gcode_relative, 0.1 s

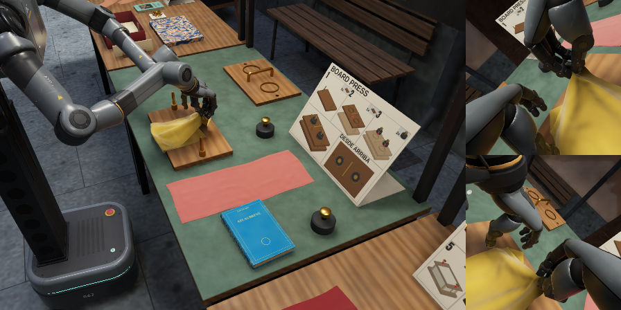R 594 -155 118, -5 -3 -100, 89 46 -6, 0, tips 16 46 121, 24 58 124, 6 58 123, -13 54 121. L 596 -47 79, -3 1 -100, -96 26 4, 62, tips 17 -7 124, 27 -86 125, 6 -86 124, -16 -86 121. Base. Camera 377 -1291 899, 21 73 -65, 96 -29 -1

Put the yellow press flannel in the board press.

T2 G91 G1 X-0.3 Y-3.7 Z-4.6 A0.0 B-0.2 C0.1 S62.2
